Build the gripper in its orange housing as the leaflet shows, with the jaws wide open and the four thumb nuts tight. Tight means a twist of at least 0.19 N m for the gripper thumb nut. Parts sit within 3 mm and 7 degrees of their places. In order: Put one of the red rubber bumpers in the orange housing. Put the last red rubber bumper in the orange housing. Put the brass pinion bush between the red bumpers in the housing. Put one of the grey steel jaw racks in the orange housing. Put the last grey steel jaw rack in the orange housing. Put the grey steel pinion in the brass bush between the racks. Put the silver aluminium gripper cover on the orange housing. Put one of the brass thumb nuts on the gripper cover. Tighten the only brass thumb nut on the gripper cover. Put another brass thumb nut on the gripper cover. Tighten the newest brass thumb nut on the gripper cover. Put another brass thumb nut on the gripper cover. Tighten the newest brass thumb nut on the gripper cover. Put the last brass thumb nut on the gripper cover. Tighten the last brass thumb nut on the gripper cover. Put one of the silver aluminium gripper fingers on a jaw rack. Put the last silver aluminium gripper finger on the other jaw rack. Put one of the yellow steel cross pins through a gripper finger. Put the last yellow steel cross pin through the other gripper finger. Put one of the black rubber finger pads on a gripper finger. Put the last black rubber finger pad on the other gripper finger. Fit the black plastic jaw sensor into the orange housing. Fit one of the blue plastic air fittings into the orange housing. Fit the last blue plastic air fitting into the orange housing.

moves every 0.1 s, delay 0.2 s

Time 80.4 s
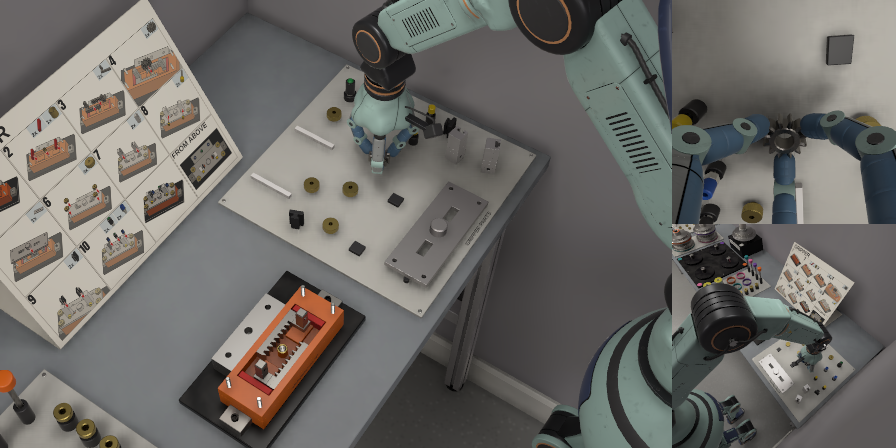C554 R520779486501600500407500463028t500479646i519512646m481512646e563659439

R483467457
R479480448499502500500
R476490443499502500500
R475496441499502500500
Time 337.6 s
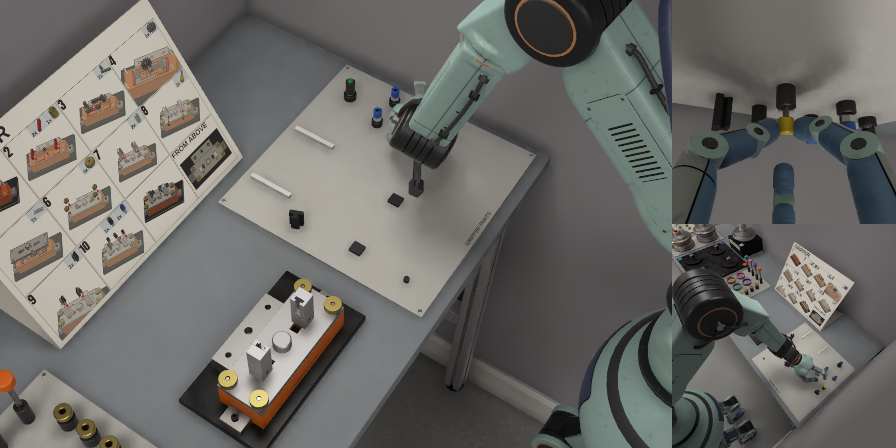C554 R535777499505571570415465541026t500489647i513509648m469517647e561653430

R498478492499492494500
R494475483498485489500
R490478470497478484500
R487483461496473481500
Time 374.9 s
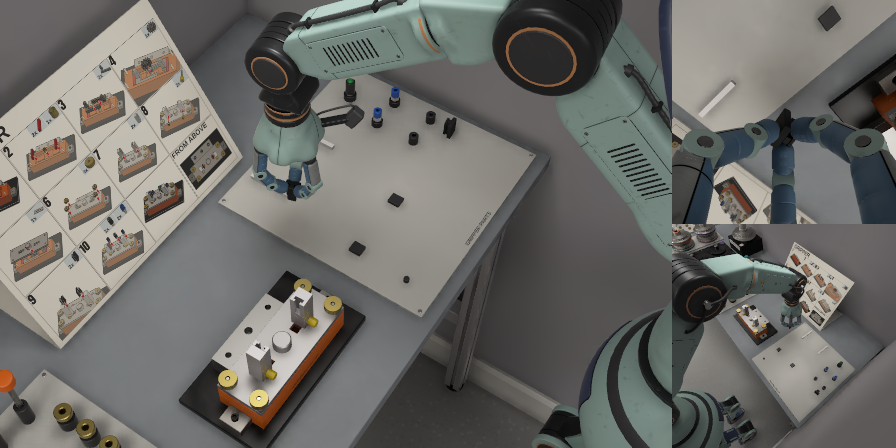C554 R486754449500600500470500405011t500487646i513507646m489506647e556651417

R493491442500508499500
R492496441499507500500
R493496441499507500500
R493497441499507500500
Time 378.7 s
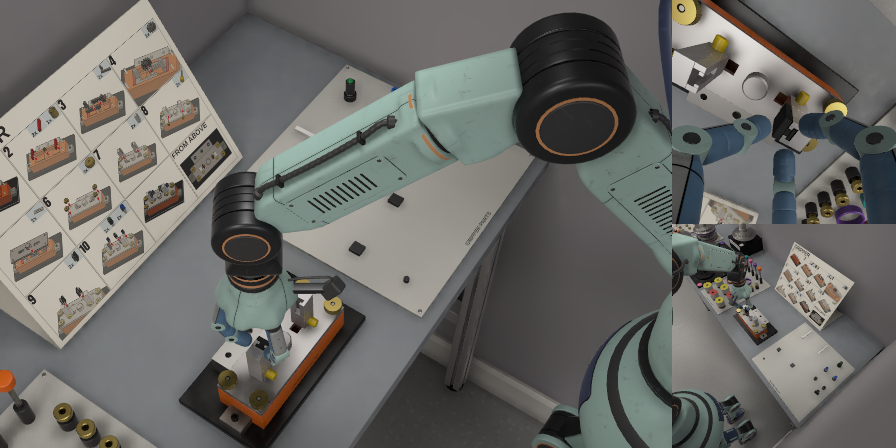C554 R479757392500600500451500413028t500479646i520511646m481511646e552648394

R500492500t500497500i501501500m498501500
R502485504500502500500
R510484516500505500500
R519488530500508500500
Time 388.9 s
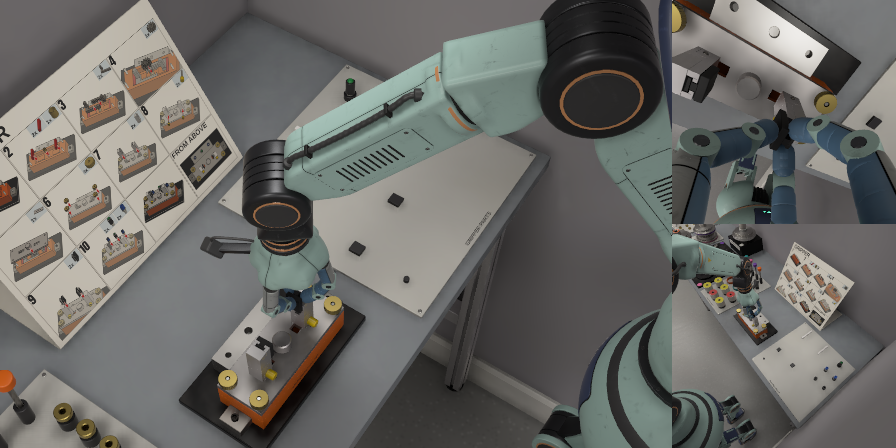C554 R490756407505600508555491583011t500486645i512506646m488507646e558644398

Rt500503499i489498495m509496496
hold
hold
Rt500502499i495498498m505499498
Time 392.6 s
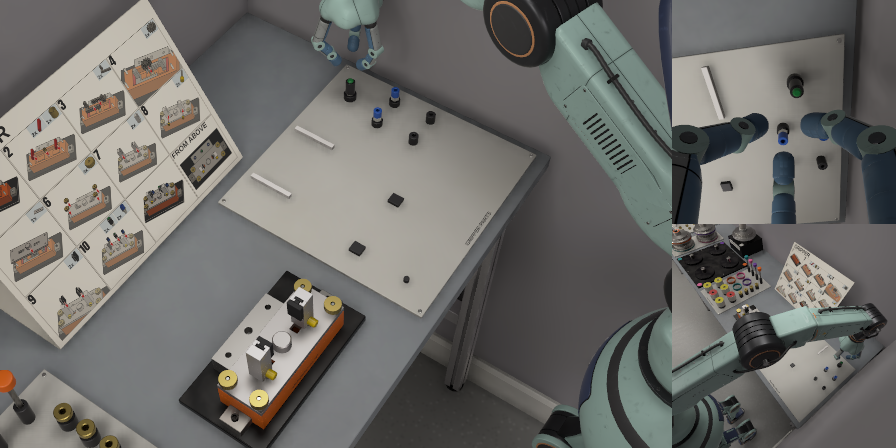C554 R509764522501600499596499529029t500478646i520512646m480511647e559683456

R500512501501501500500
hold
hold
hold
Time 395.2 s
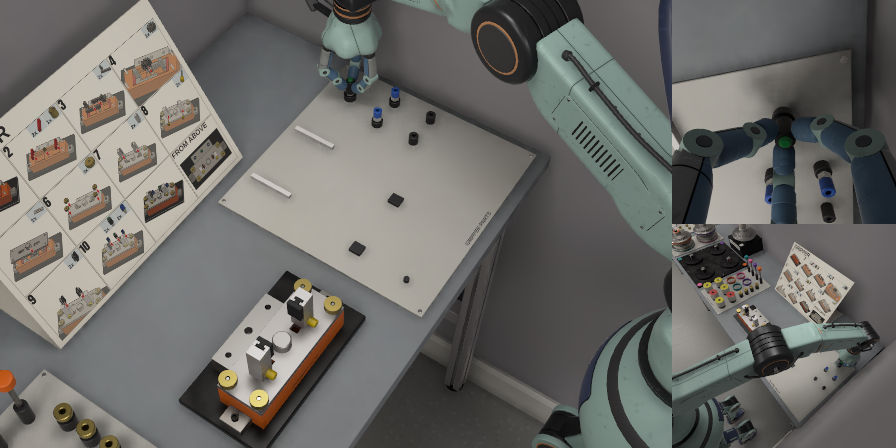C554 R509779524500600500597500526012t500486646i513507646m489506647e558689458

R500493500
R500486500
R500478498500498500500
R498471495500496500500
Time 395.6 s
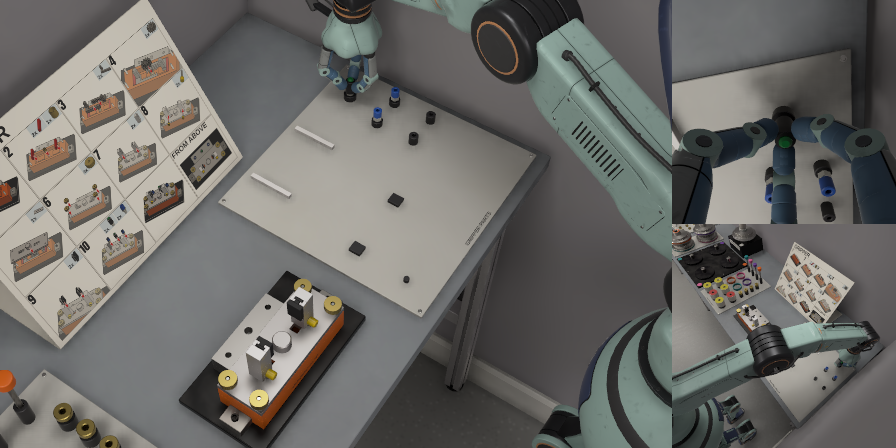C554 R509777524500600500597500526012t500486646i513507646m489506647e558688457

R495463484500492500500
R491461471500488500500
R486468457500485500500
R484481447499484499500t500505498i494497497m507496496
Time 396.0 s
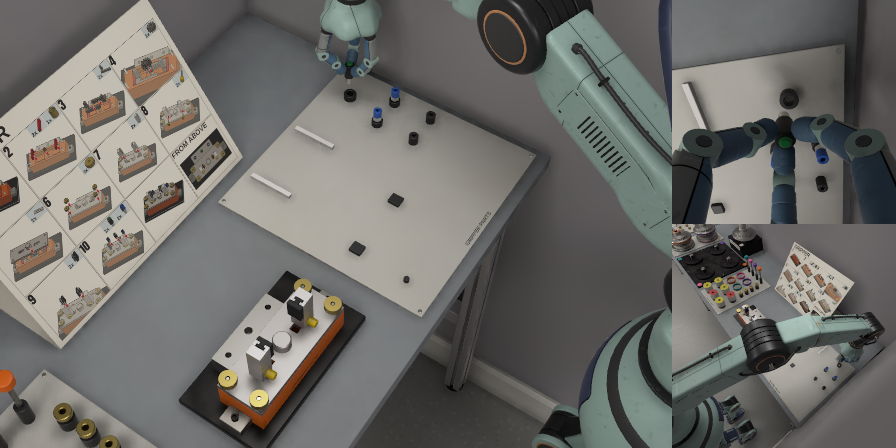C554 R507764519500600500594500535012t500486646i513507646m489506647e559676451

R482490442499484499500i493496496
R481496441499484500500t500506497m508495495
R482498442499484500500m508495496
R482498441499483500500
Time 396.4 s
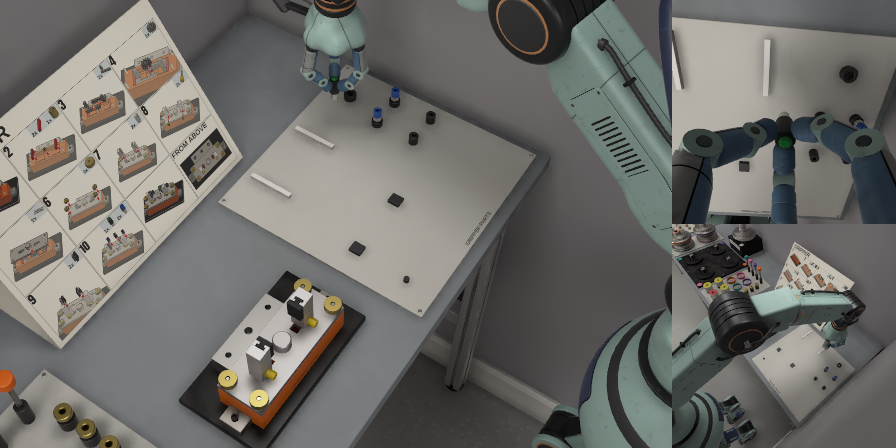C554 R500756496500600500583500556011t500486646i513507646m489506646e558662437

R481498441500483500500
R481499441500483500500
R482499441499483500500
R482498441499483499500
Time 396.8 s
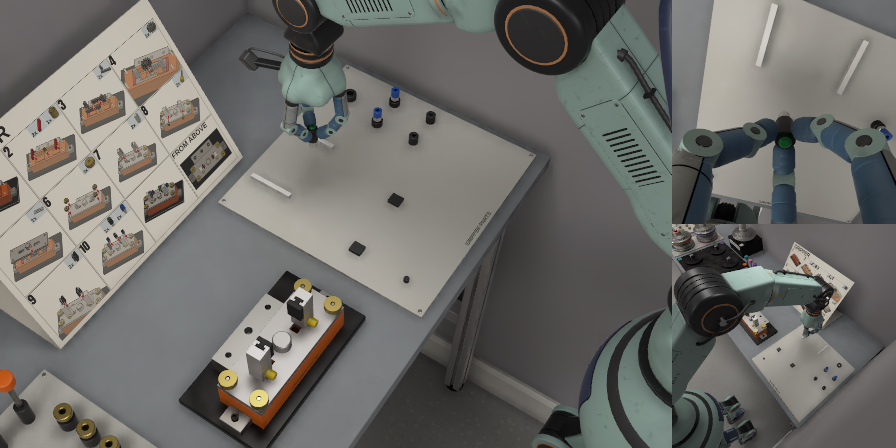C554 R492756471500600501566499575011t500487646i513507646m489506647e557654425

R482498442499483500500
R481499441499483500500
R481499441499484500500
R482499441499485500500
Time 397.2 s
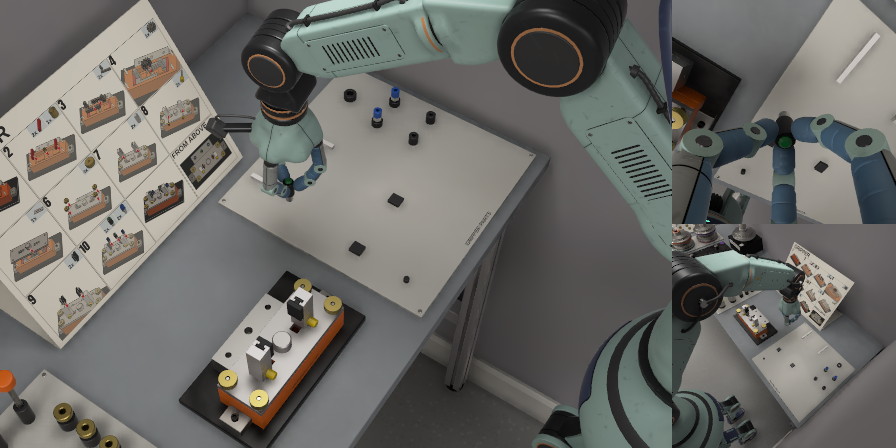C554 R484755445500600500544499590011t500487646i513507646m489506647e554651414

R482503442499485500500
R483509444499485500500
R486520454499487500500
R490529467500490500500
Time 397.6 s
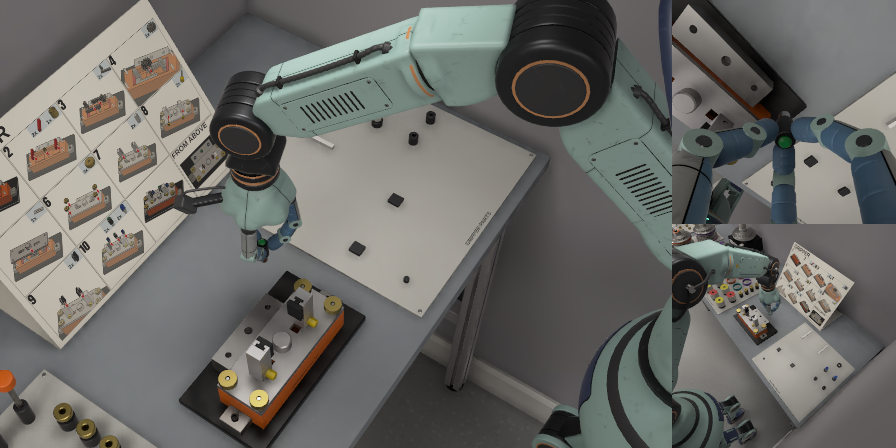C554 R476756420501600500522500597011t500487646i513507646m489506647e550652403

R494528482500493501500
R498521494
R500512499499499500500
hold
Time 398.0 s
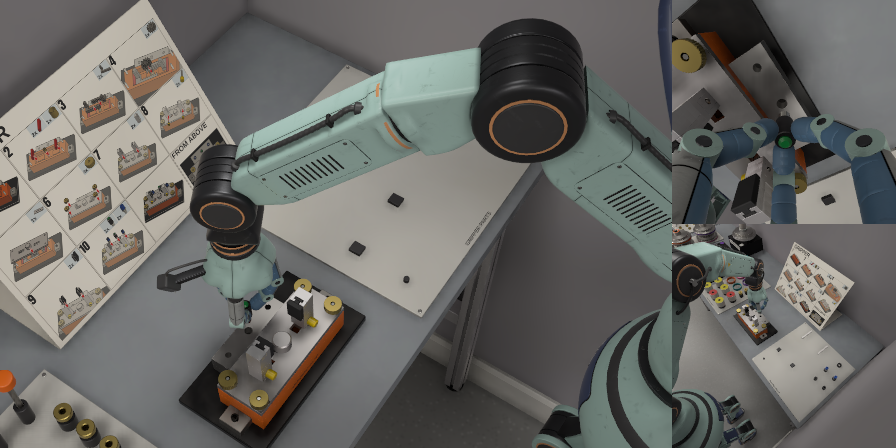C554 R473767407501600501509499600011t500487646i513507646m489506647e545657400

R500500500
hold
hold
R501501500
R501502500501500501500
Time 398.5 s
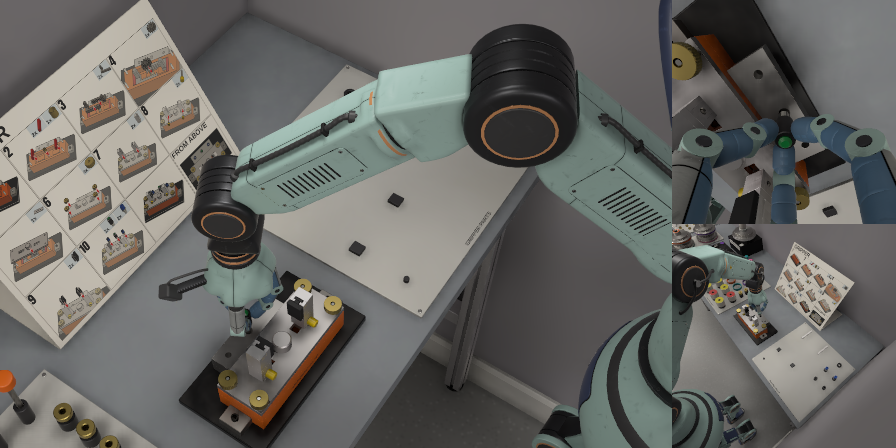C554 R473769407501600500508500600011t500487646i513507646m489506647e544657400

R501503500
R501503499501500501500
R500504500
R500505500
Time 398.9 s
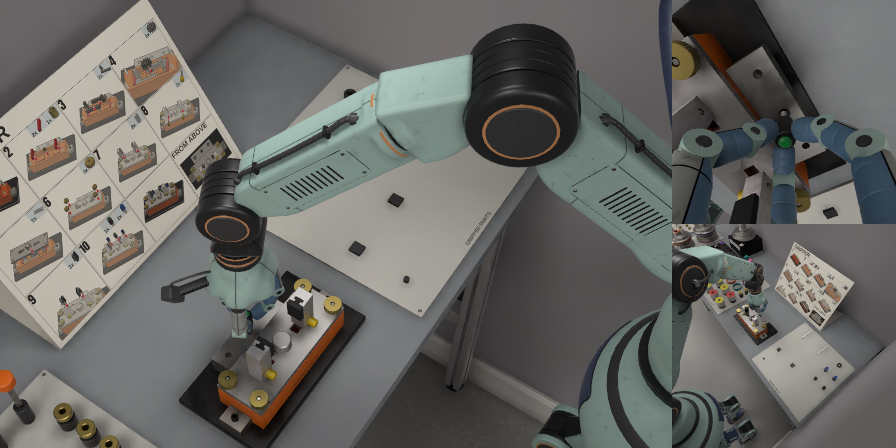C554 R473770407500600501508499600011t500487646i513507646m489506647e544657400

R500505500
R500505500
R500505500
R500505500
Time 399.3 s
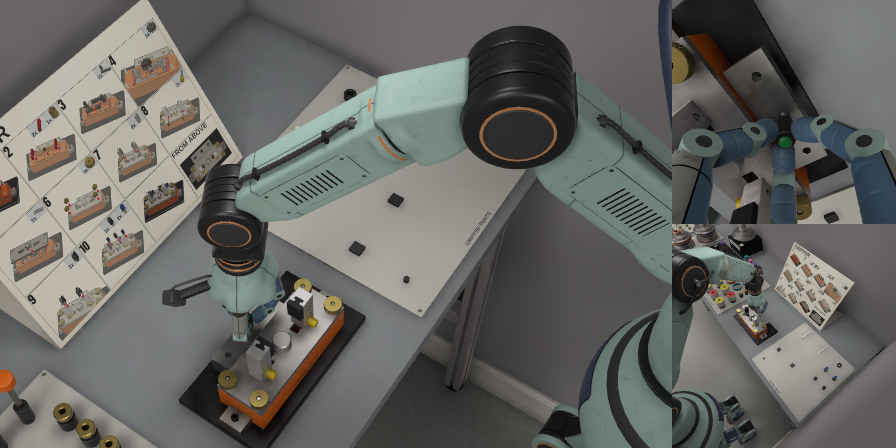C554 R473772407499600501509499600011t500487646i513507646m489506647e543658400

R500503500
hold
hold
Rt500504498i495497498m505496497
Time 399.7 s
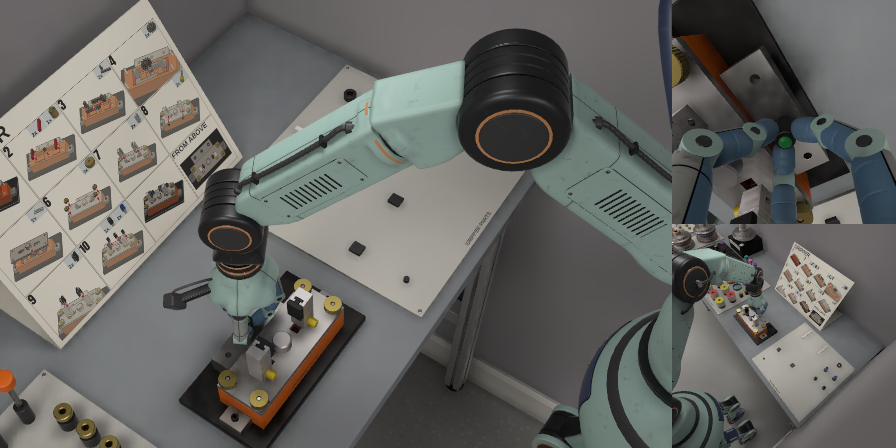C554 R473773407499600501509499600011t500486646i513507646m489506647e543658400

Rt500502499i498499499m502499499
Rt500499500i501501500m499501500
Rt500497500i502501500m498502500
Ri502501500m498501500
hold
Ri499500500m497501500
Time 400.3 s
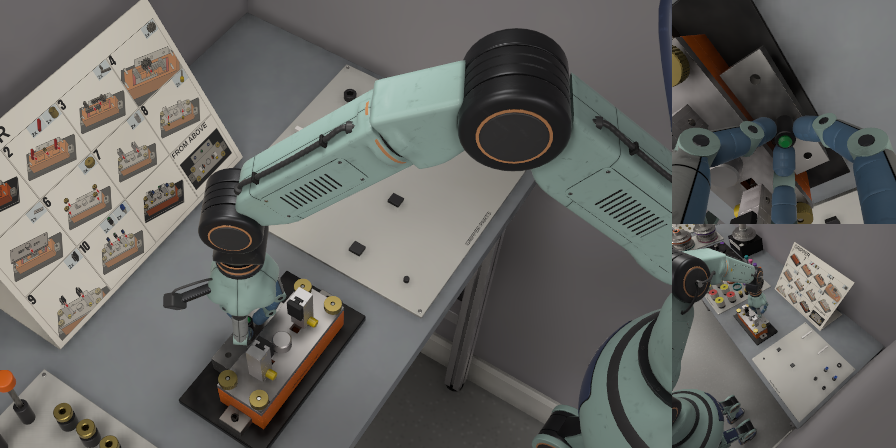C554 R473773407499600501509499600016t500484646i515508646m487508647e543658400

R500496500i499500500
R499492500499500499500t500499500
R499490500
R499491500i501500501
R499494500
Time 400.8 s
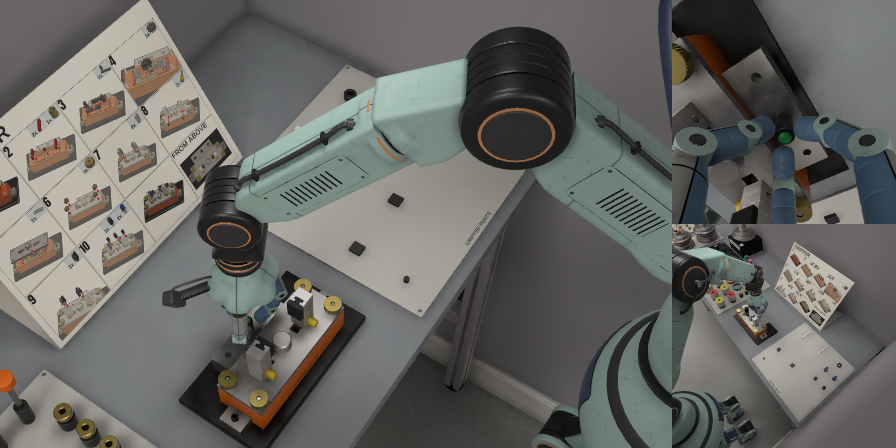C554 R473771407500600501509499600018t500483646i515509646m485508647e543658400

hold
hold
Rt500504501i495497500m505498500
hold
Rt500505500i494497500m505497500
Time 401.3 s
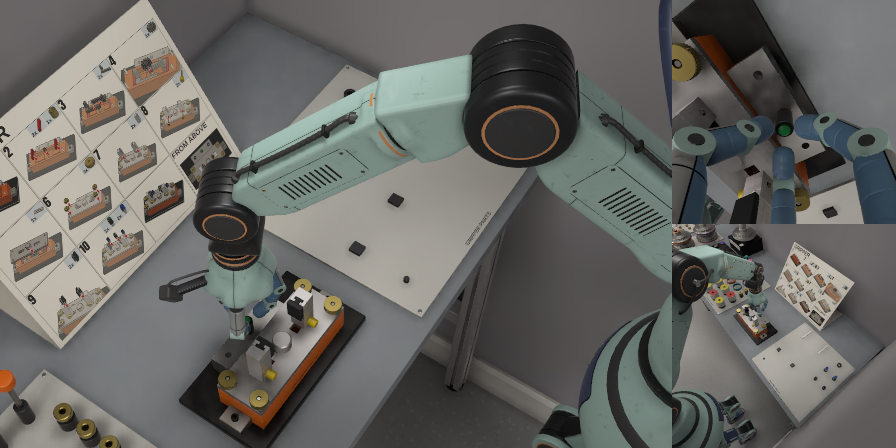C554 R473769407500600500509500600020t500482646i516509647m485509647e544657400

Rt500506499i494497499m505497499
Rt500506500i494497500m505497500
Rt500505500i495497500m505497500
R500501500t500505500i496497500m504497500
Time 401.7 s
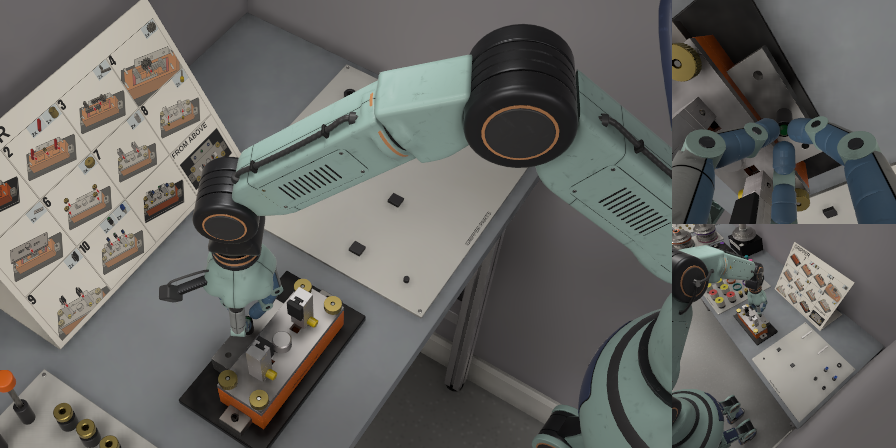C554 R473769407500600500509500600005t500489646i509505647m491505647e544657400

R500504500t500503499i496497498m504498498
R500506500t500505498i493496496m506497497
R500507500i493496496
R500509500t500507497i491495496m508496496
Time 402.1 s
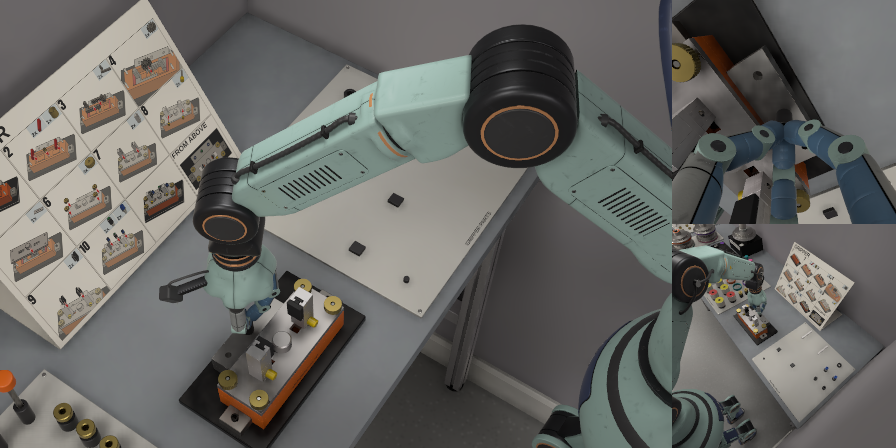C554 R473770407500600500509500600000t500493647i506503647m494503647e544658400

R500510500
Ri491495495
R501511499499500499500
hold
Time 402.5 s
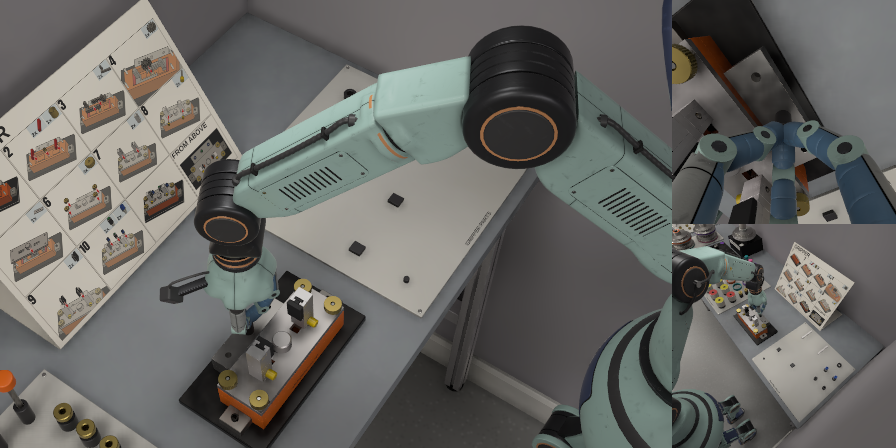C554 R473770407500600501509500600000t500493647i505503647m494503647e543658400

hold
R499498500t500505498i493496497m506497497
R501493502500501499500t500502499i498499499m502499499
R506484513500505500500t500497500i502501500m498501500
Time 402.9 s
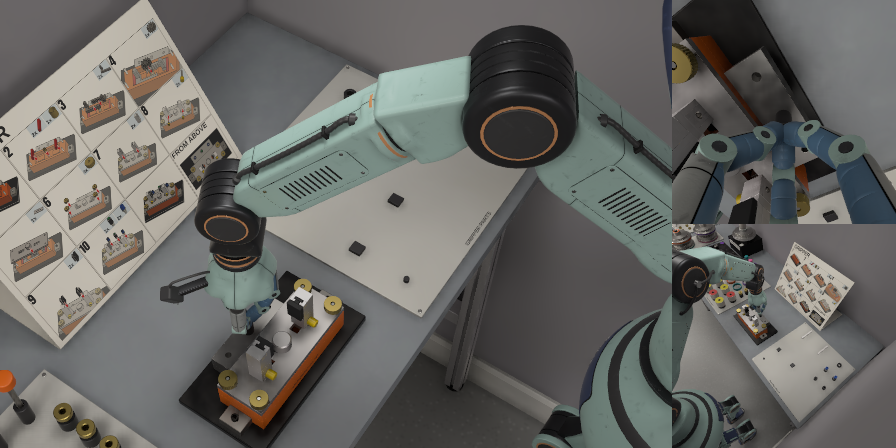C554 R473770407500600500509500600000t500494647i506503647m494503647e544658400

R514476526500509500500t500486500i512507500m488507500
R520479542500512500500t500486499i512507499m488507499
R524489552500514500500
R525497556500515500500m495503500
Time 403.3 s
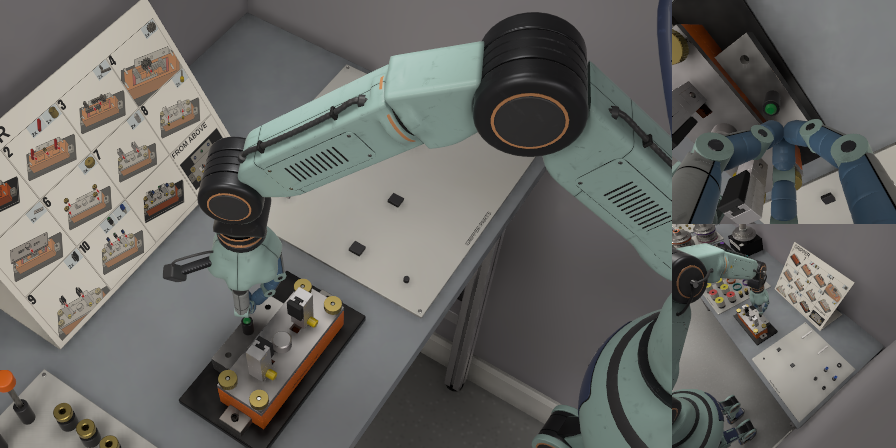C554 R476762415500600500518500598011t500485647i511506647m489507647e550652405

R526501557500515499500t500499500
R526501558500516499500
R527502558500517499500
R527502558500518500500
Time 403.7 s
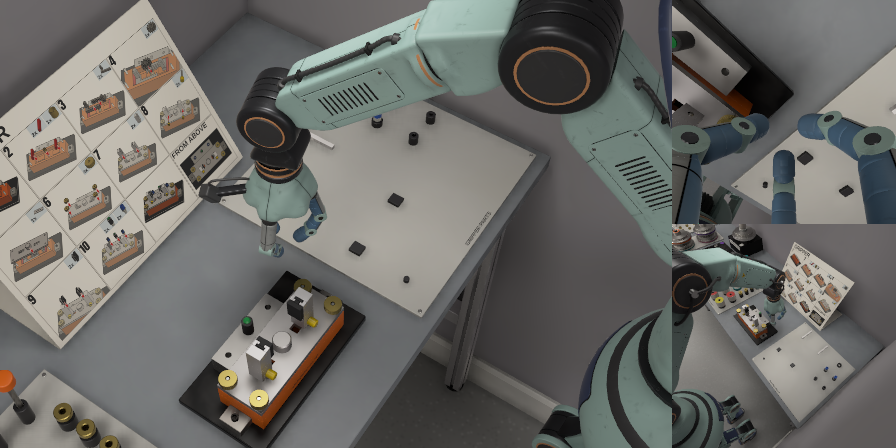C554 R488761439500600499539501592026t500478646i518510646m482511646e555650415

R526502557501518500500
R526502557501517499500
R527502557501517499500
R527502557500517500500
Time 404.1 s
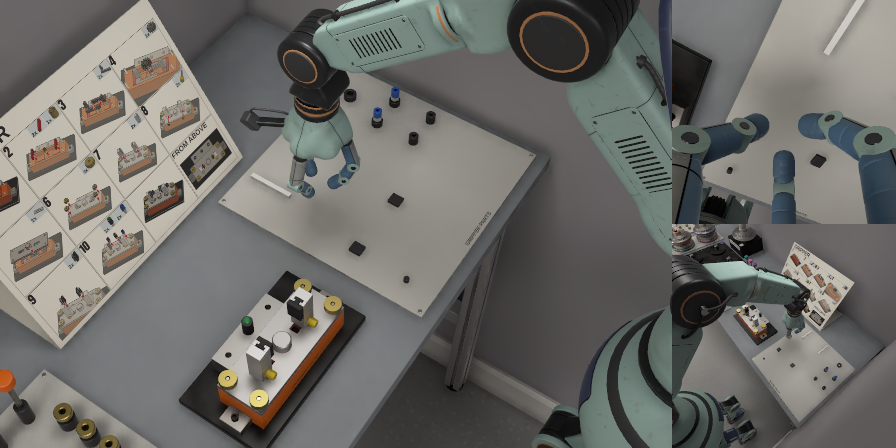C554 R499762464500600499562501578027t500478647i518510646m482511646e560652426

R526502556500516500500
R526504557501515499500
R526508555501514499500
R523518548501513500500
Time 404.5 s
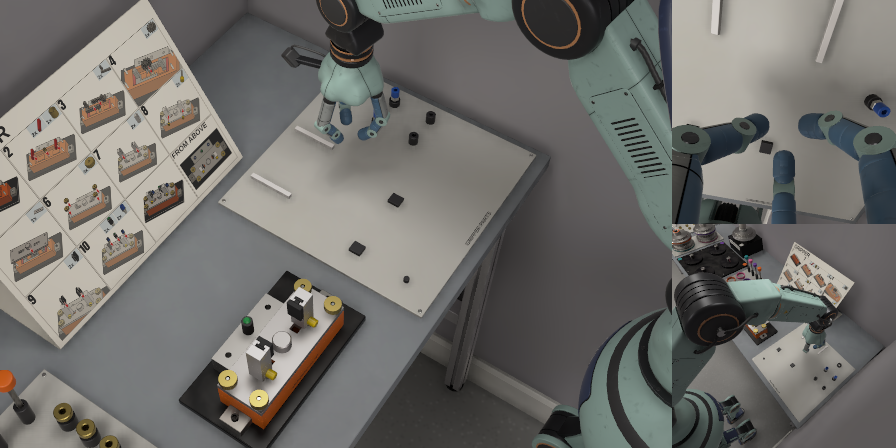C554 R511763489500600498580501560027t500478646i518510646m482511646e563658438

R517526537501511500500
R509526521501508500500
R503521507
R500512500501501500500
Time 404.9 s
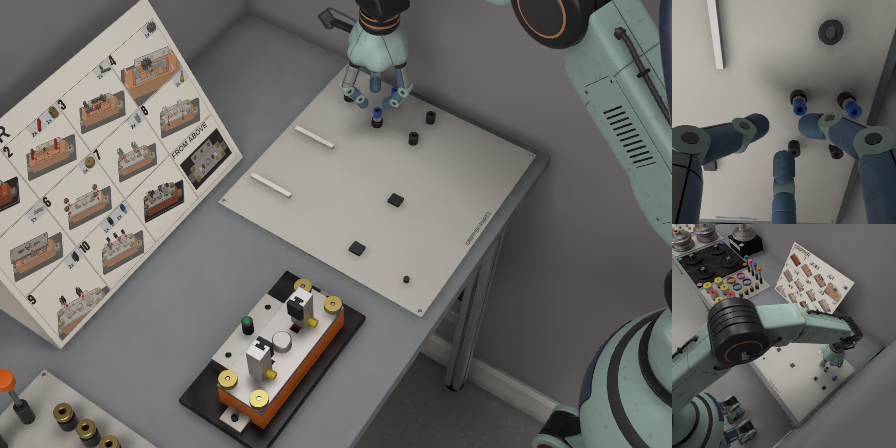C554 R520771508501600498590500544027t500478646i518511646m482511646e564667448

hold
R500500500
hold
R500501500
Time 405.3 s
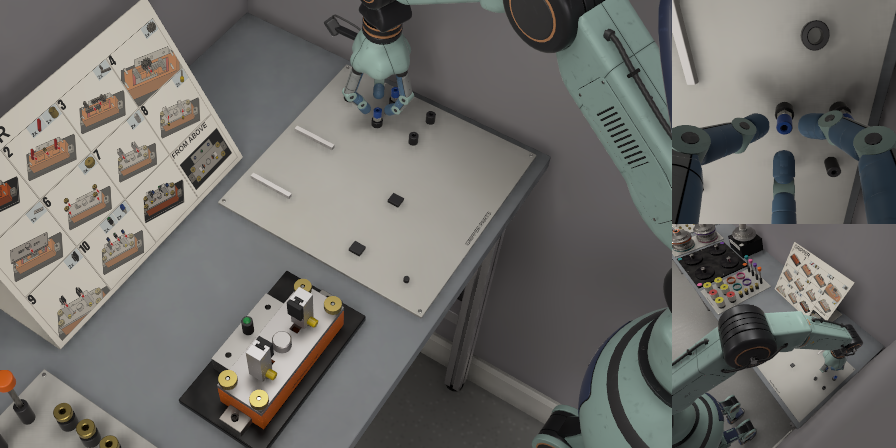C554 R520776509500600499590500543027t500478646i518511646m482511646e564668449

R500505500
R500508500
R500509500
R500509500
R500506500
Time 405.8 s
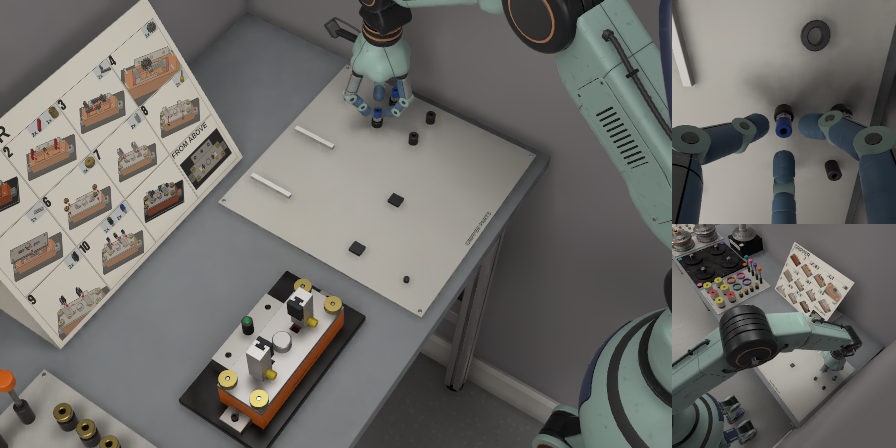C554 R520778509500600499590500543027t500478646i518511646m482511646e563670450

hold
hold
Rt500505500i496498500m504498500
hold
Rt500505500i496498500m504498500
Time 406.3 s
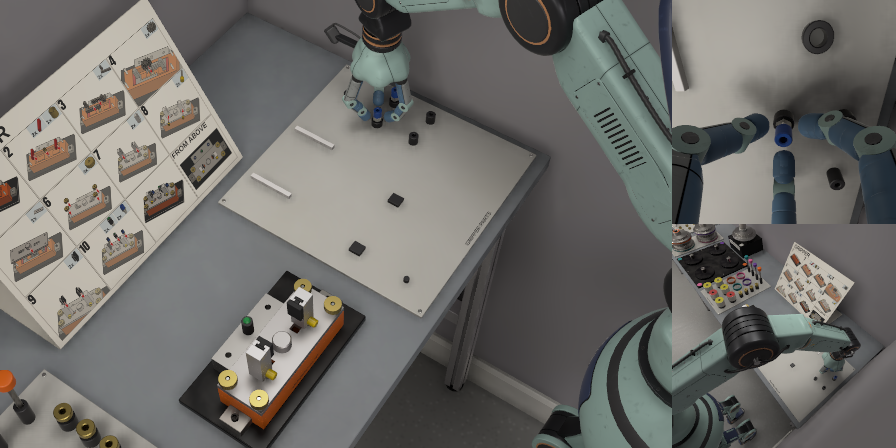C554 R520780509500600499590500543027t500478646i518511646m482511646e563670450

Rt500505500i496498500m504498500
Rt500505500i496498500m504498500
Rt500505500i496498500m504498500
Rt500505500i496497500m504497500
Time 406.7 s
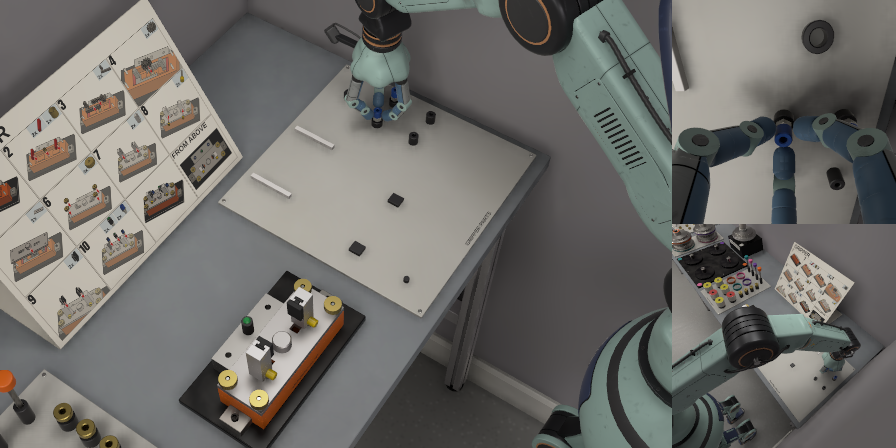C554 R520780509500600499590500543014t500486647i514508647m486508646e563670450

Rt500501499i498498499m502499499
Rt500504497i494496496m506496496
Rt500506496i491495494m508495495
hold
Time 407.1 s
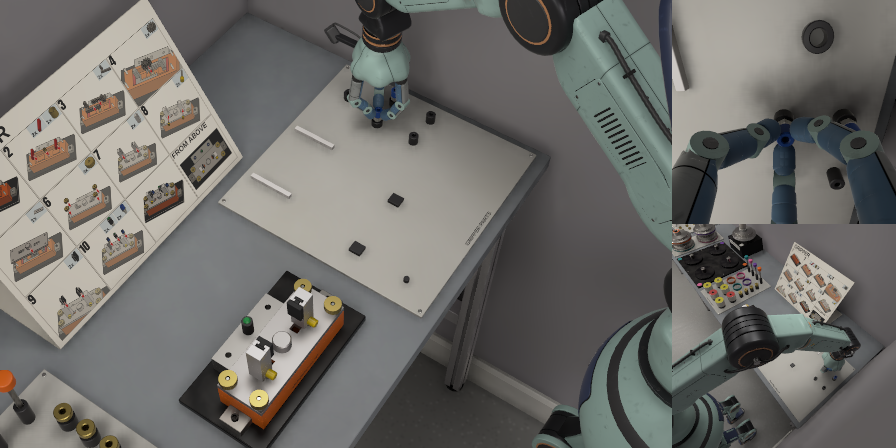C554 R520780509500600499590500543011t500488647i512507647m488507647e563670450

Ri492496496m507496496
Ri493496496
hold
hold
